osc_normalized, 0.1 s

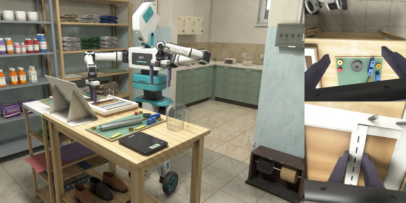R 473 -218 38, 0 0 -100, -19 -98 0, 32. L 316 288 215, 0 0 -100, 0 100 0, 128. Base. Camera 1796 1251 572, -79 -55 -26, -57 82 1

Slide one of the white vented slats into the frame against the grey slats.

[0.024, 0.129, 0.000, 0.000, 0.000, 0.000, 0.65, 0.000, 0.000, 0.000, 0.000, 0.000, 0.000, -1.00, 0.000, 0.000, 0.000]
